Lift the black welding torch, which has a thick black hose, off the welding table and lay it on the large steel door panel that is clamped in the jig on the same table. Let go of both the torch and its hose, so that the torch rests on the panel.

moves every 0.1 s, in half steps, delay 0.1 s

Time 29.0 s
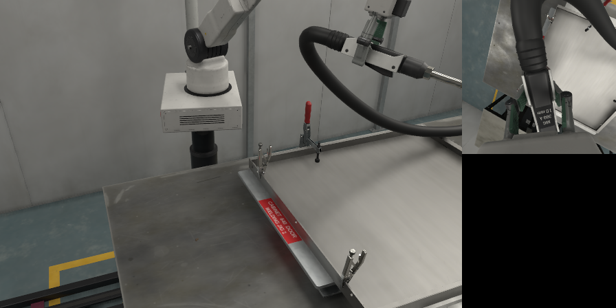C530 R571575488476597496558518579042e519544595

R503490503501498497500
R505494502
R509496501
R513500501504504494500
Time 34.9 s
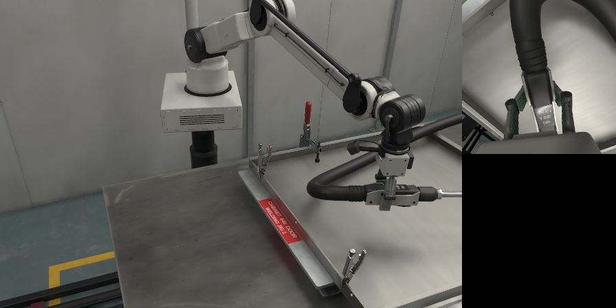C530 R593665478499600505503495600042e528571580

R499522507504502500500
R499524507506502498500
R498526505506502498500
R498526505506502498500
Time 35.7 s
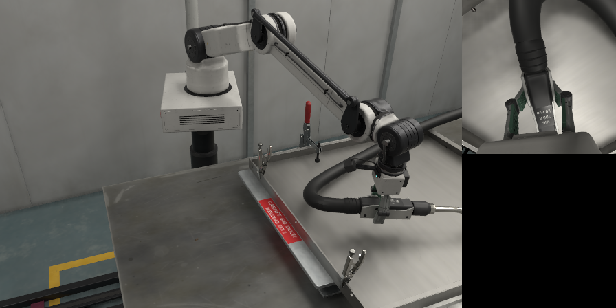C530 R591676479499599517504483599042e529583575

R500512504499500498500
R502508504499500498500
R503502503
R503498503
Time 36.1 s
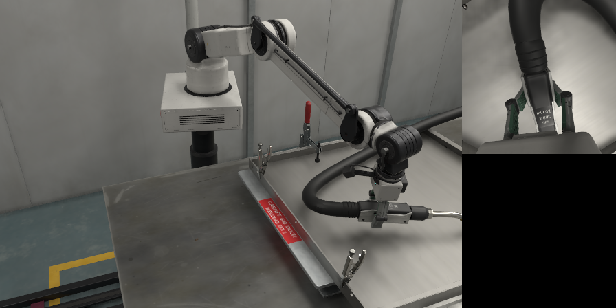C530 R591679479499598521504479598042e529587573

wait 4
R503494503
R503498503
R503502503
R503504501
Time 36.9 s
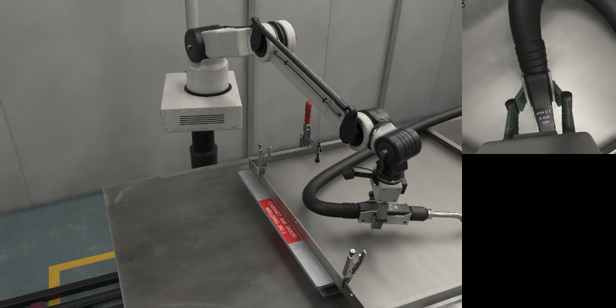C530 R591679479500598521504479598042e528589573

R503506501
R503508501
R503510503
R503512503
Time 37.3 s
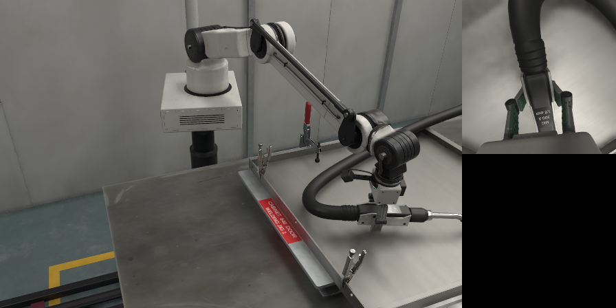C530 R591681479501598522503478598043e528589572

R503512503
R503512503
R500488500502500499500
hold
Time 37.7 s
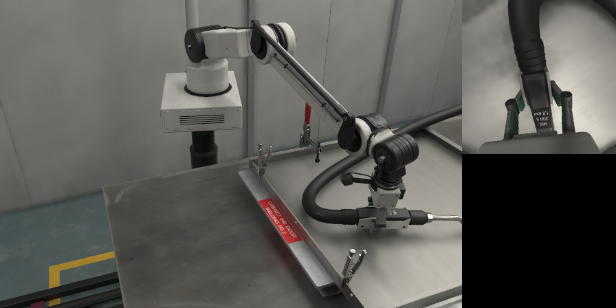C530 R591684479501598521503479598042e529590572

hold
hold
hold
hold
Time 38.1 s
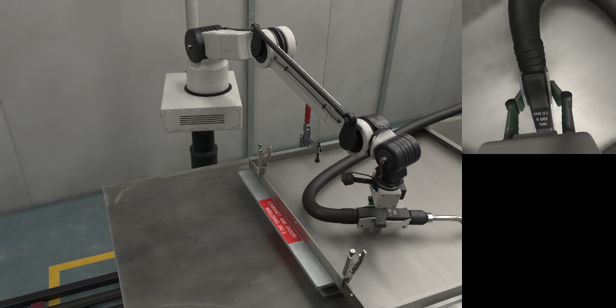C530 R591683479500597523504477597042e529592572

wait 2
R503492501
R503494501
hold
R501494502
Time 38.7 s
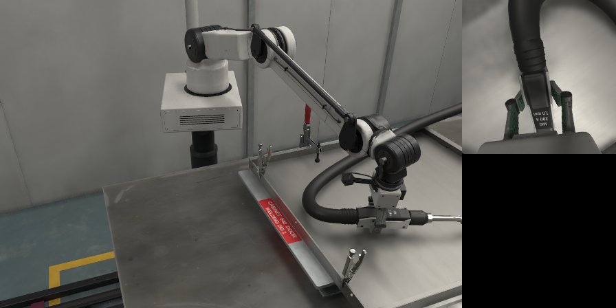C530 R591683479500597523504477597042e529593572

R501496502
R501496502497498497500
R501496502
R501496502
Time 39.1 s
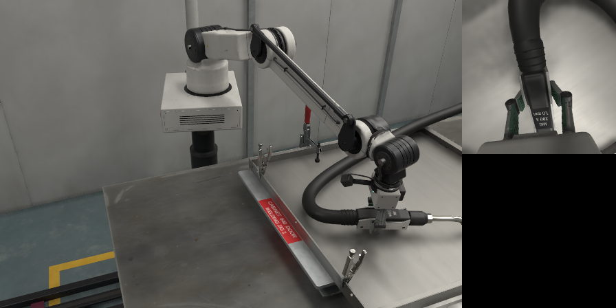C530 R591684479501597523504477597042e528593572

R503496501
R503498501
hold
R503498501
